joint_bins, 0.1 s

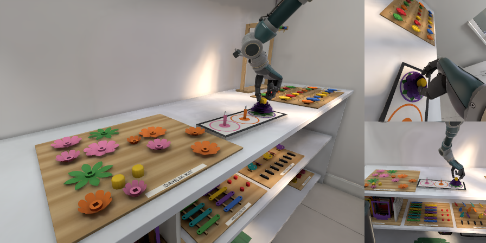R joints 40 87 -86 83 59 -67 137, 262 -650 82, 0 1 -100, -54 -84 -1, 34, tips 15 22 124, 24 71 125, 7 71 125, -10 40 66, -21 39 60. Torso joints 815. Base. Camera 100 158 261, 54 -77 -35, -82 -57 -2

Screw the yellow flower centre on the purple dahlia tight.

126 131 127 132 121 136 122 89 128 128 128 128 128 128 128 128 128 128 128 128 128 128 128 128 128 128 128
